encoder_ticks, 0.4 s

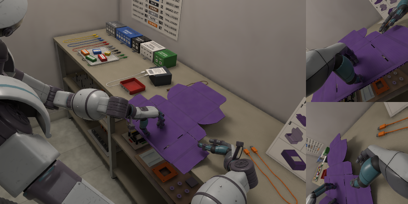R joints 56 44 -31 75 111 -58 28, 788 -252 902, -20 95 -24, 92 10 -39, 69, tips 22 14 154, 30 103 154, 6 103 155. L joints 57 28 -59 119 -4 -83 61, 669 -16 877, 32 -1 -95, -95 6 -32, 50, tips 22 -22 154, 30 -93 155, 6 -93 155. Torso joints 480. Base. Camera 68 -759 1697, 51 65 -57, 81 -58 6
2686,2546,1695,2897,3307,1382,2366,69,22,14,154,30,103,154,6,103,155,2700,2363,1371,3402,2003,1106,2742,50,22,-22,154,30,-93,155,6,-93,155,480,0,0,2048

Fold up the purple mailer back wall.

2689,2521,1670,2939,3263,1426,2421,69,21,13,154,30,103,155,6,103,155,2684,2373,1350,3403,1926,1143,2773,50,23,-23,154,29,-93,155,6,-93,155,480,0,0,2048
